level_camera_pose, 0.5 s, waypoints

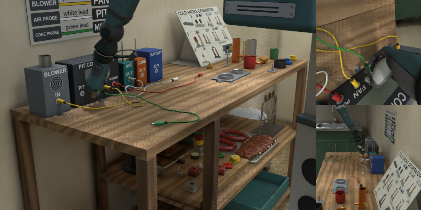R -209 352 1266, -10 69 72, -49 59 -64, 2, tips 17 34 106, 18 57 109, 6 45 62. Base. Camera 1192, -1 30 95, 100 2 0
R448588566490569572451559436002t500500500i500500500m500500500 B500500500

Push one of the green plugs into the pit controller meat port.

R447588567489569572451559436000t500508496i502490493
